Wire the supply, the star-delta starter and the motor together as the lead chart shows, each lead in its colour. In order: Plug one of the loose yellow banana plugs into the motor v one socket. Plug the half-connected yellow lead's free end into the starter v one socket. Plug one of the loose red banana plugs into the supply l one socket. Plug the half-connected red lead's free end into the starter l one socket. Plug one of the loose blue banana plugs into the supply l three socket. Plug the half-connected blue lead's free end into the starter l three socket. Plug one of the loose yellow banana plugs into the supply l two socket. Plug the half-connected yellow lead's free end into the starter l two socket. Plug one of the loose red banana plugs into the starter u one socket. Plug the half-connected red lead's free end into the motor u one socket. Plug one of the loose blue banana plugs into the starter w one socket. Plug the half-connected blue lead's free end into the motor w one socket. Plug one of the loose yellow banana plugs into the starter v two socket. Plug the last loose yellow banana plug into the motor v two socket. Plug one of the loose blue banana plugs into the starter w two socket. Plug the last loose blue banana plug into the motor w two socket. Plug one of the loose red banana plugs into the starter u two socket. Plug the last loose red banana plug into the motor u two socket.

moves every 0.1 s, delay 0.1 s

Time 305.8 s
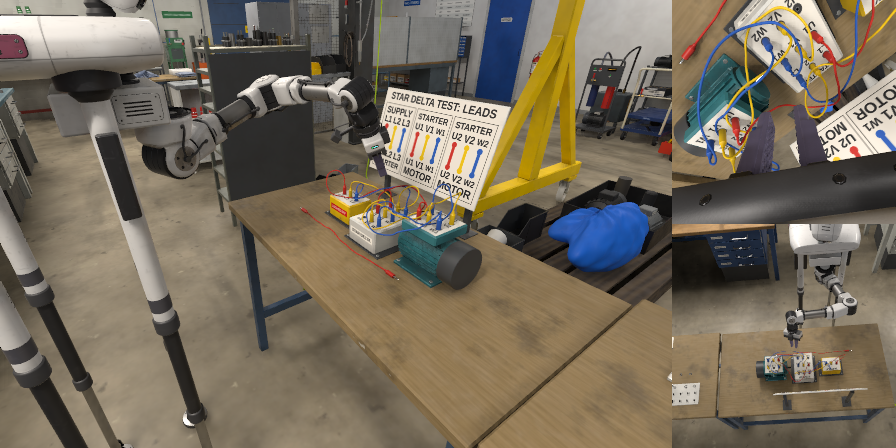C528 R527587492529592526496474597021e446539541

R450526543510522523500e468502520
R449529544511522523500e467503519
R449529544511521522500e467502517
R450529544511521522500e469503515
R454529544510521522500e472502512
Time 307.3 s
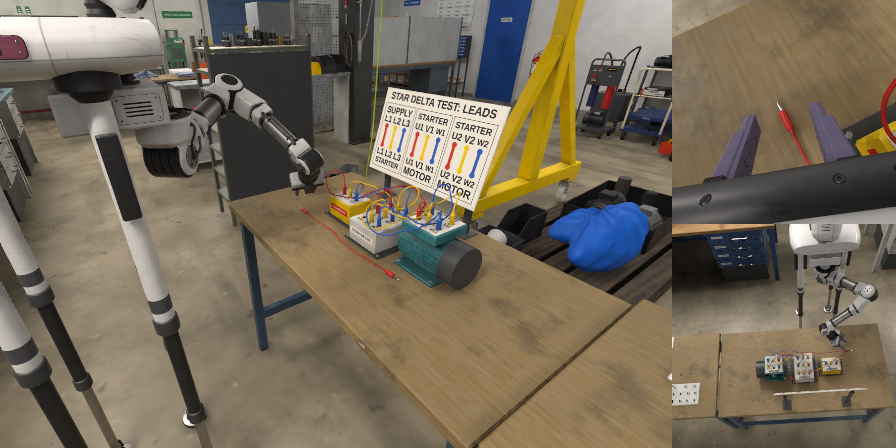C528 R470631558484570570596497526050e413542555

R498521510502504504500
R499515504501502501500
R500509500
R500505498
hold
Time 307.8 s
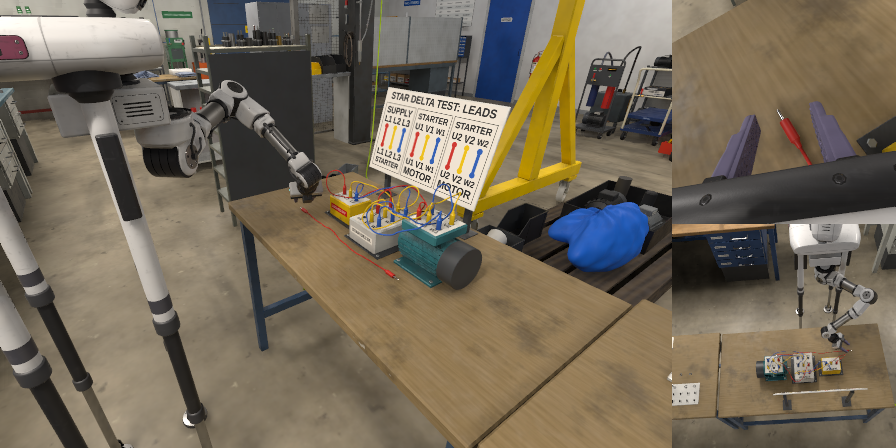C528 R469638560484567572598499522050e415546556

hold
R500500500500500500478
R500502501
R499505501
R500509501500499500500
R501512501
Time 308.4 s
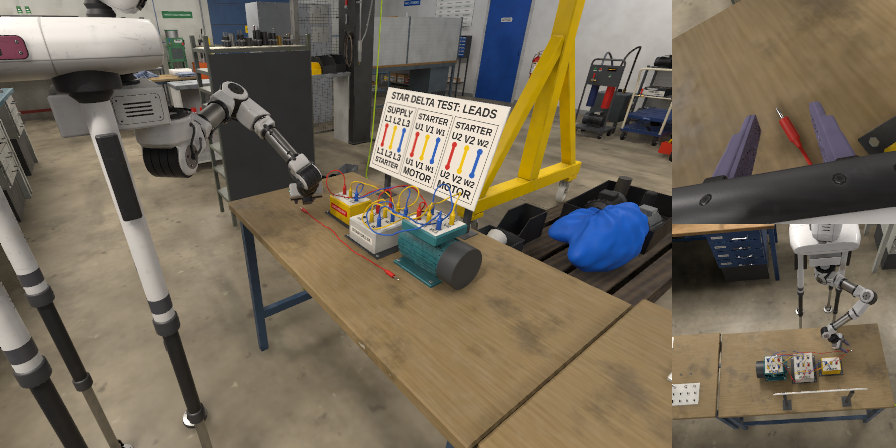C528 R469640560484567572597499522035e416548556

R502514501
R501515500500500501500
R500513500
R500511500
R500508500
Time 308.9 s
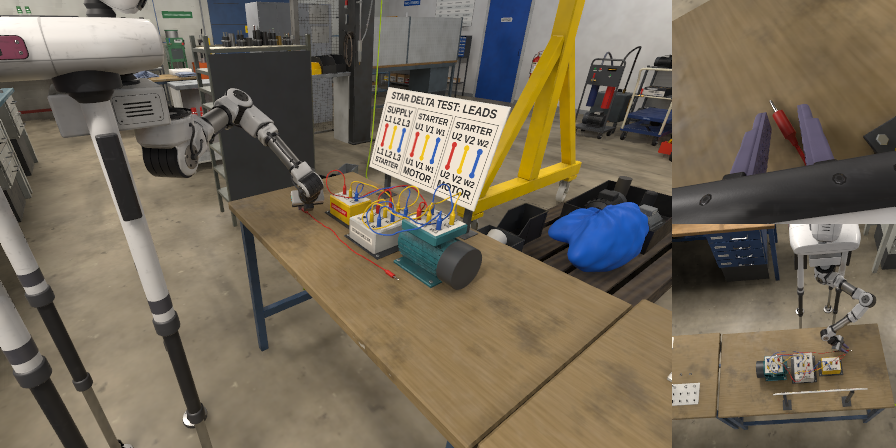C528 R469646561483567572597500523028e418553557

R500505500e504501499
hold
hold
hold
R500500500500499500472
hold
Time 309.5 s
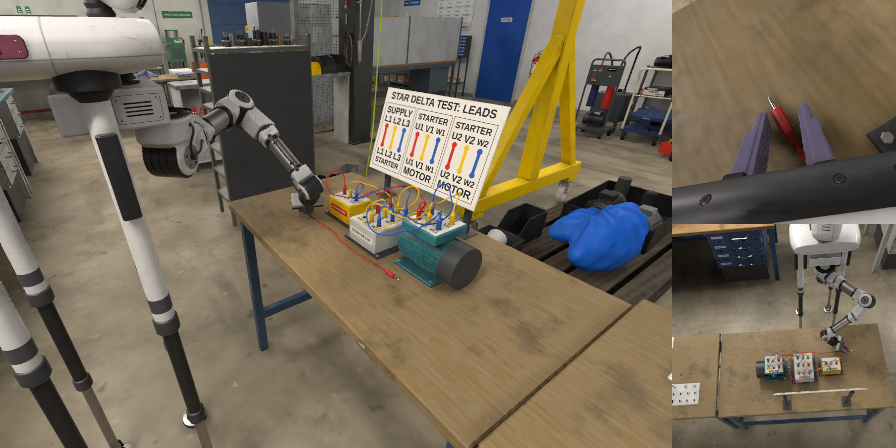C528 R469648561483567572597500523028e419553557

R500500500
hold
hold
hold
hold
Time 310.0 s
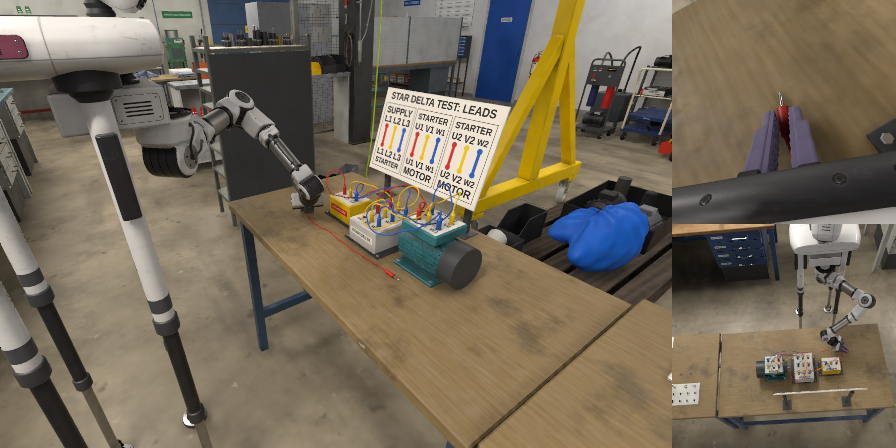C528 R469647561482567572597500524011e419553557

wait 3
R500498500
R500495501
R501489501
R501483500
R501474500
R500467500
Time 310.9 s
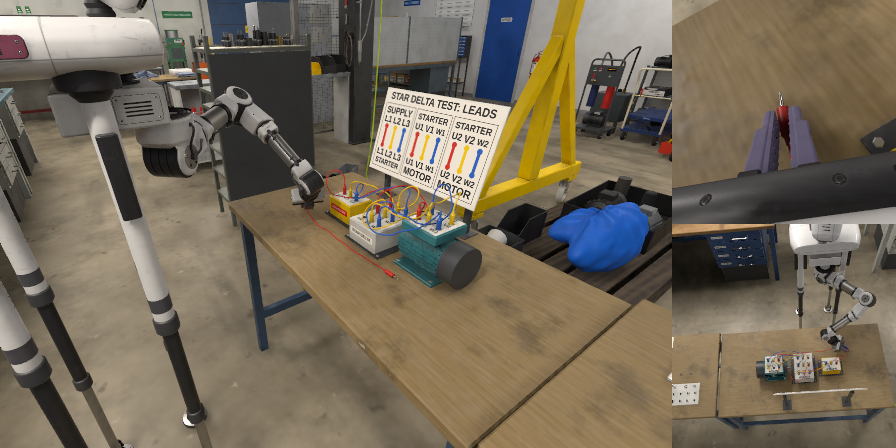C528 R470641561482567572597500524011e417548556

R501462498500499499500
R502462494499498497500e489473495
R505464488497495493500e490477495
R508468480495491490500
R512475472493487485500
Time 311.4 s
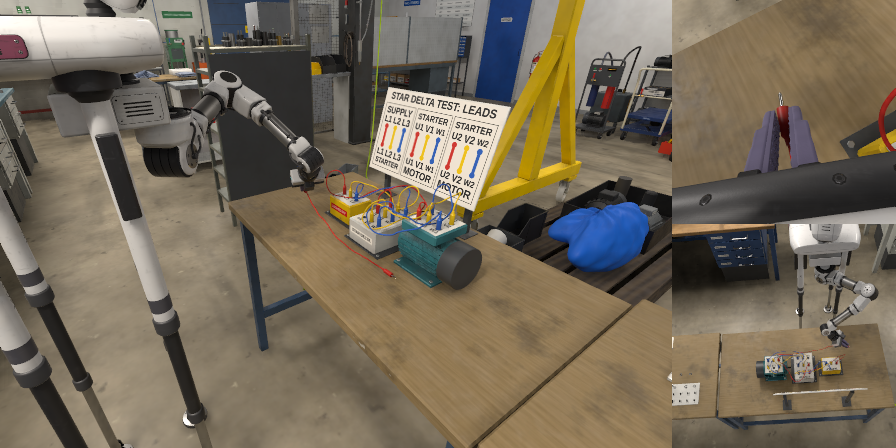C528 R471622556484571568595493530011e411537554

R515481466491484482500
R516485461490481479500e498506502
R517487458489480477500e498508503
R517489458489480477500e500510503
R517490460489481477500e499512504
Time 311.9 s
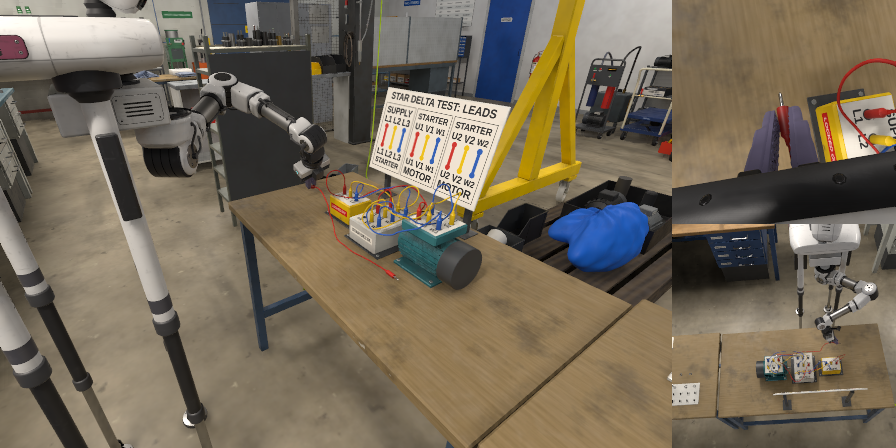C528 R479614537494586551573469561011e410540556

R516491463489481477500
R515492465489480476500
R515493468489480476500
R515495469489480477500
R515494471489480477500e498515504
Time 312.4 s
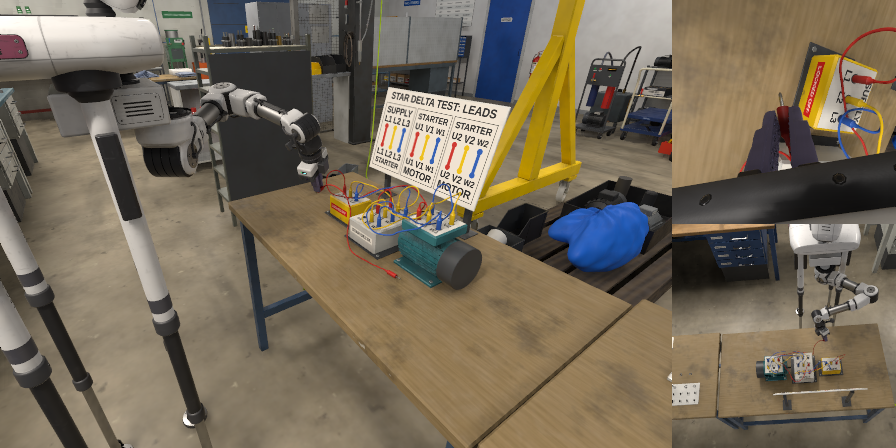C528 R487610519516592535532462587011e410548558

R515494473489481476500
R515493475489481476500
R516493476489480476500
R517494478489480477500
R519494481489481477500
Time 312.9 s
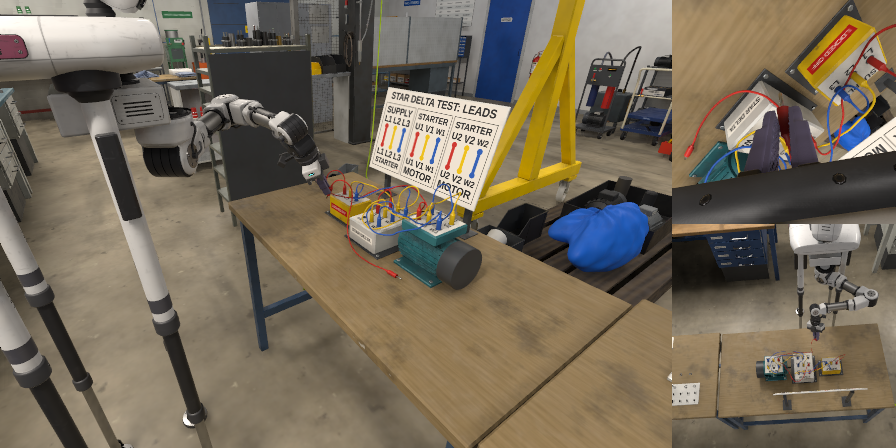C528 R495607506543586528486476596011e411557559

R522494486490483479500
R526494492491485481500e515516497
R530496499493488486500e516513497
R533498506496492490500e515509497
R534502511498495494500e513507498
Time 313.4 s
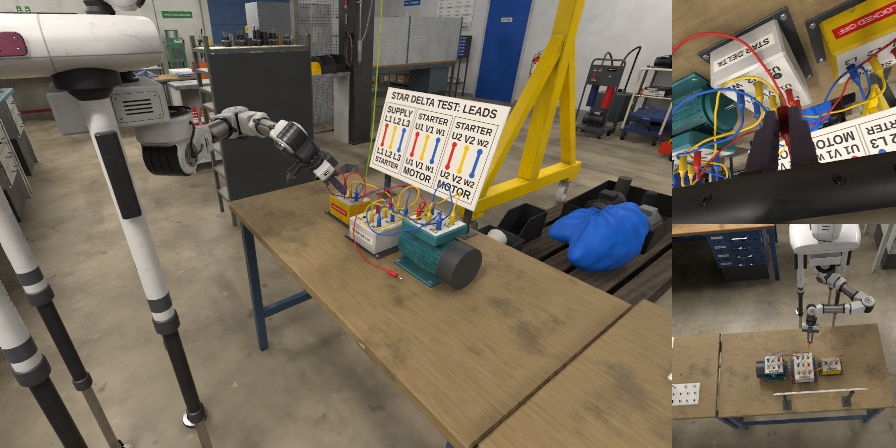C528 R508605503559575529459497591011e418566558

R533505513499498497500
R527507512
R520507510
R511506506
R504505502
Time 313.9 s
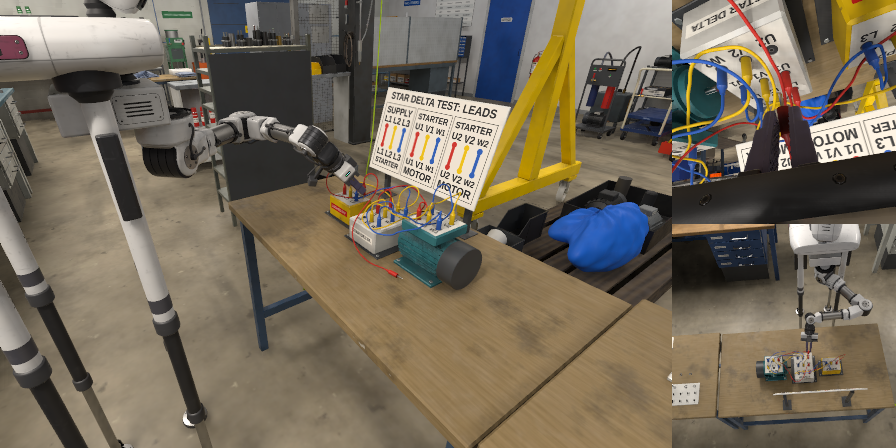C528 R521608509560574529458499591011e423568557

R501503500
R500501500
hold
hold
R501501502
R503503504
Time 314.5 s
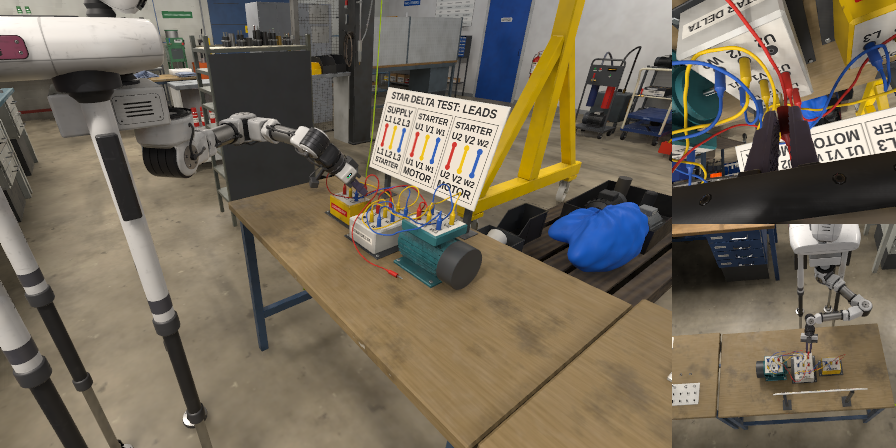C528 R521608509560574529458499591011e423569557

R504508505500500499500
R504513504e497504501
R502519502
R500522501
R499524500
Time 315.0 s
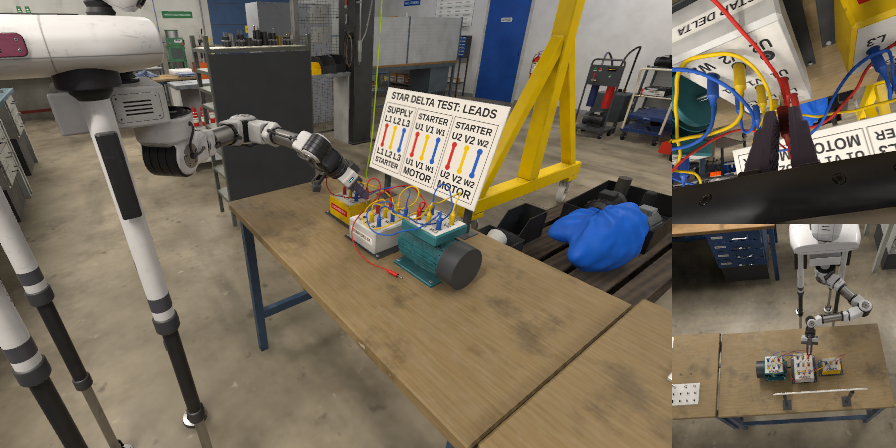C528 R522615510561574529458499591011e422573557

R499522499
R497515496
R496508493
R496503494
R497501495
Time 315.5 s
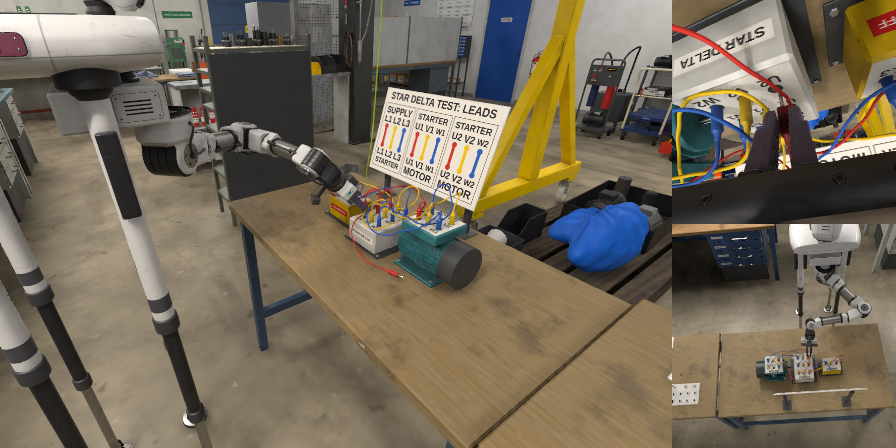C528 R521622509561574529458499591011e422577556

hold
hold
hold
hold
hold
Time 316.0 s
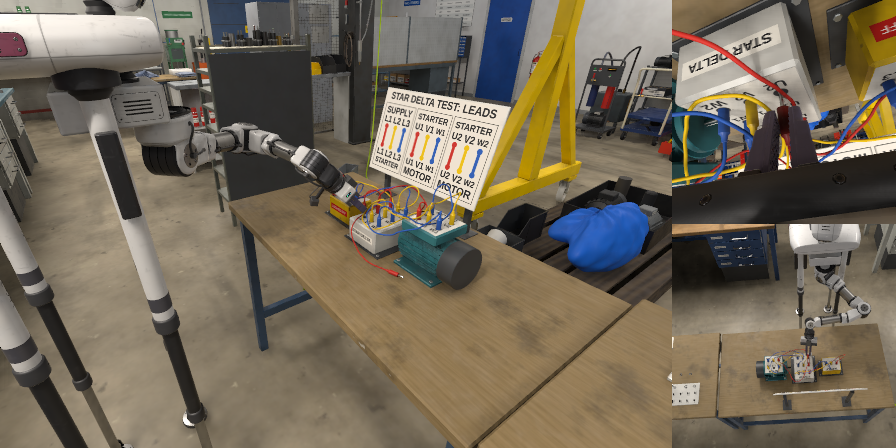C528 R520623508561574529458499591011e422577556

hold
R501499500
R501500501
R501502501e500497501
R500504500
R499505500
R500505500
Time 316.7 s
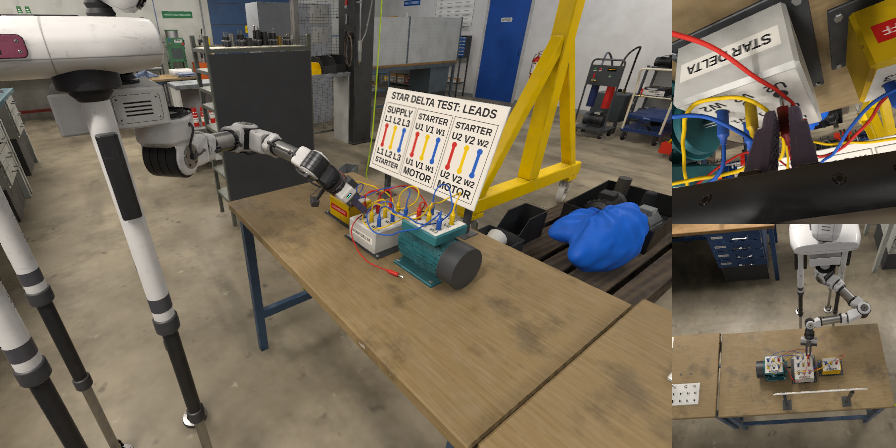C528 R521624508561573529458499591011e422577556

R500507499
R501507499
R501508500
hold
R501502500500501500500
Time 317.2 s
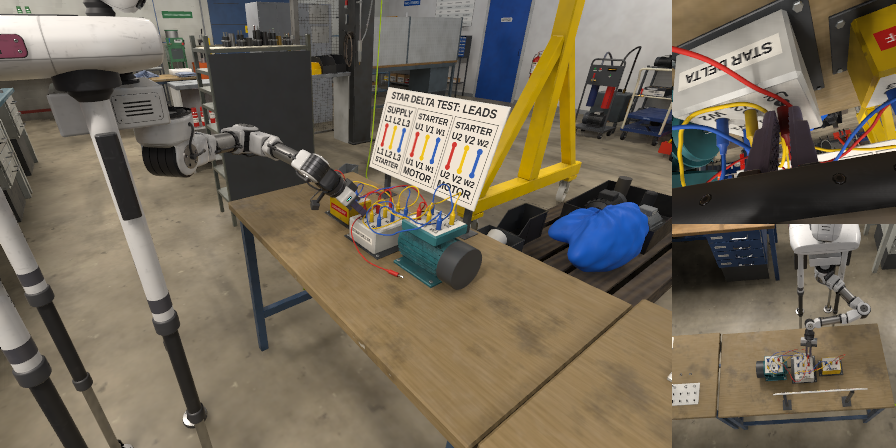C528 R521626508561573530458499591011e422578556

hold
R501501499
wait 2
R501499500
R501496500
R501493499
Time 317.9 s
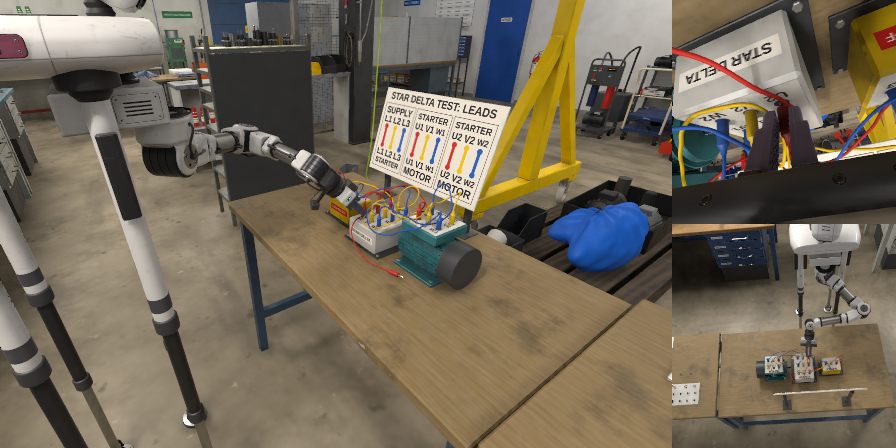C528 R521626508561574529458498591011e422578556

R500490499
R500492500
R500495501
R497498504
R494499506
